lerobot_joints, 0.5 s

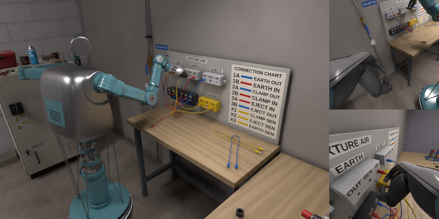R joints 57 14 -7 95 -27 -108 95, 620 -400 323, 68 -8 -73, -15 -99 -3, 3, tips 18 33 106, 18 58 108, 7 45 63. L joints 95 111 -92 127 120 -55 -12, 312 353 230, -18 -38 -91, -91 42 0, 8, tips 18 -30 107, 18 -63 108, 6 -43 74. Torso joints 317. Base. Camera -737 -1224 790, 73 55 -41, 58 -81 -6
{"right_j1.pos": 57.4, "right_j2.pos": 14.2, "right_j3.pos": -7.1, "right_j4.pos": 95.0, "right_j5.pos": -27.3, "right_j6.pos": -108.1, "right_j7.pos": 95.0, "right_grip.pos": 4, "right_thumb_x.pos": 18.4, "right_thumb_y.pos": 33.3, "right_thumb_z.pos": 106.3, "right_index_x.pos": 18.3, "right_index_y.pos": 58.4, "right_index_z.pos": 107.8, "right_middle_x.pos": 6.6, "right_middle_y.pos": 44.9, "right_middle_z.pos": 62.6, "left_j1.pos": 95.2, "left_j2.pos": 110.7, "left_j3.pos": -92.2, "left_j4.pos": 126.5, "left_j5.pos": 120.2, "left_j6.pos": -54.5, "left_j7.pos": -12.1, "left_grip.pos": 8, "left_thumb_x.pos": 17.6, "left_thumb_y.pos": -30.4, "left_thumb_z.pos": 106.6, "left_index_x.pos": 18.1, "left_index_y.pos": -63.4, "left_index_z.pos": 107.6, "left_middle_x.pos": 6.5, "left_middle_y.pos": -43.4, "left_middle_z.pos": 74.2, "t1.pos": 317.0, "forward.pos": 0.0, "left.pos": 0.0, "turn_left.pos": 0.0}

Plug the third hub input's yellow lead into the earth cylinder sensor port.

{"right_j1.pos": 62.8, "right_j2.pos": 13.2, "right_j3.pos": -10.1, "right_j4.pos": 84.6, "right_j5.pos": -31.5, "right_j6.pos": -113.1, "right_j7.pos": 94.6, "right_grip.pos": 0, "right_thumb_x.pos": 18.6, "right_thumb_y.pos": 35.8, "right_thumb_z.pos": 105.5, "right_index_x.pos": 18.8, "right_index_y.pos": 53.4, "right_index_z.pos": 105.4, "right_middle_x.pos": 6.5, "right_middle_y.pos": 44.9, "right_middle_z.pos": 63.4, "left_j1.pos": 95.2, "left_j2.pos": 110.7, "left_j3.pos": -92.3, "left_j4.pos": 126.5, "left_j5.pos": 120.2, "left_j6.pos": -54.4, "left_j7.pos": -12.2, "left_grip.pos": 8, "left_thumb_x.pos": 17.5, "left_thumb_y.pos": -30.4, "left_thumb_z.pos": 106.6, "left_index_x.pos": 18.1, "left_index_y.pos": -63.2, "left_index_z.pos": 107.6, "left_middle_x.pos": 6.6, "left_middle_y.pos": -43.3, "left_middle_z.pos": 73.9, "t1.pos": 317.6, "forward.pos": 0.0, "left.pos": 0.0, "turn_left.pos": 0.0}
